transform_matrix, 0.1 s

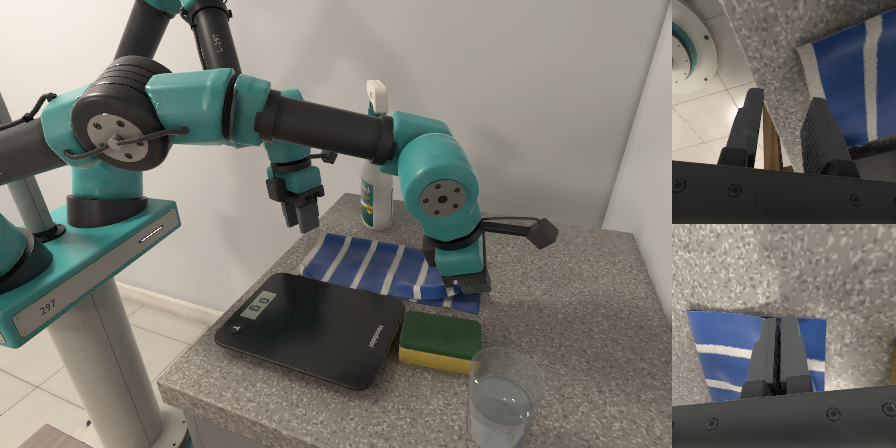R 898 -66 39, 33 27 -90, 6 -96 -27, 2. L 594 38 47, 11 -1 -99, 84 -53 10, 33. Camera 863 -576 390, -28 84 -47, 95 30 -4
right matrix: 0.942 0.057 0.332 0.898 -0.039 -0.961 0.273 -0.066 0.335 -0.270 -0.903 0.039; gripper: 0.002
left matrix: 0.529 0.841 0.111 0.594 0.847 -0.531 -0.011 0.038 0.050 0.100 -0.994 0.047; gripper: 0.033

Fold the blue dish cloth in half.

right matrix: 0.937 0.052 0.345 0.898 -0.091 -0.918 0.385 -0.067 0.337 -0.392 -0.856 0.040; gripper: 0.000
left matrix: 0.722 0.678 0.140 0.598 0.688 -0.725 -0.035 0.023 0.078 0.121 -0.990 0.047
